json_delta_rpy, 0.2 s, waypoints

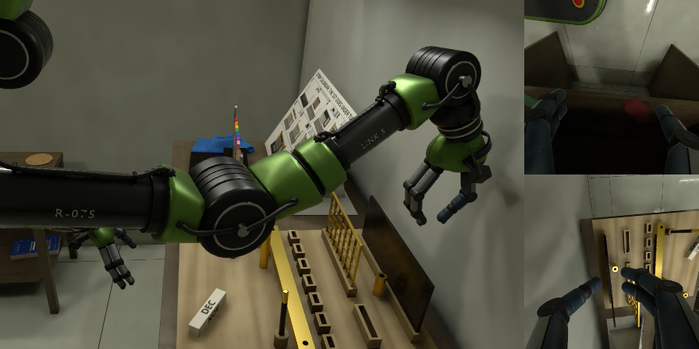R 775 -38 1039, -10 0 -100, -100 0 10, 26, tips 0 -22 145, 12 21 147, -12 21 147. L 232 295 682, 48 0 -88, 0 100 -1, 126, tips 0 72 146, 12 -71 147, -12 -71 147. Base. Camera 385 -598 1423, 16 86 -48, 99 -14 7

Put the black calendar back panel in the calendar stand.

{"right": {"position": {"x": -0.2, "y": 20.6, "z": -17.9}, "rotation": {"roll": 0.0, "pitch": -0.1, "yaw": -0.2}, "index": {"index_x": 0.0, "index_y": -0.4, "index_z": -0.1}, "middle": {"middle_x": 0.0, "middle_y": 0.1, "middle_z": -0.1}}, "left": {"position": {"x": 0.2, "y": 0.0, "z": -0.1}, "rotation": {"roll": -0.1, "pitch": 0.0, "yaw": 0.0}, "grip": 0.99, "thumb": {"thumb_x": 0.0, "thumb_y": -0.1, "thumb_z": -0.5}, "index": {"index_x": 0.0, "index_y": 0.7, "index_z": 0.1}, "middle": {"middle_x": 0.0, "middle_y": 0.2, "middle_z": 0.5}}, "base": {"forward": 0.0, "left": 0.2, "turn_left": 0.0}}
